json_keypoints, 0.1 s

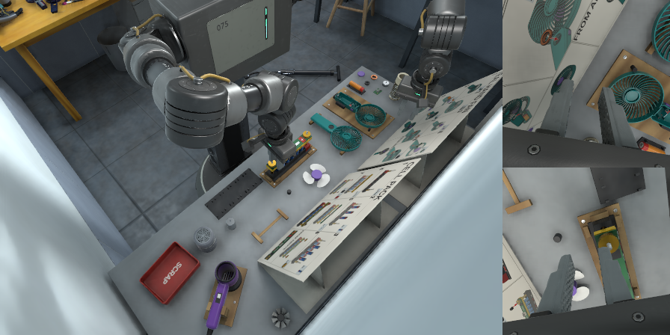R 394 -91 135, 0 0 -100, -100 -1 0, 26. L 513 339 141, 0 0 -100, -92 -39 0, 28. Base. Camera 783 -410 924, -45 27 -85, 59 80 -6
{"right": {"points": [393.7, -91.5, 255.3, 417.0, -91.1, 135.3, 370.5, -91.8, 135.2]}, "left": {"points": [512.6, 339.9, 261.3, 491.0, 330.2, 141.3, 534.9, 348.7, 141.3]}, "base": [0.0, 0.0, 0.000]}

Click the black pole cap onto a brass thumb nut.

{"right": {"points": [427.9, -89.8, 236.1, 450.9, -93.2, 116.1, 404.9, -86.5, 116.1]}, "left": {"points": [513.2, 339.5, 261.3, 491.5, 329.8, 141.3, 535.4, 348.3, 141.3]}}
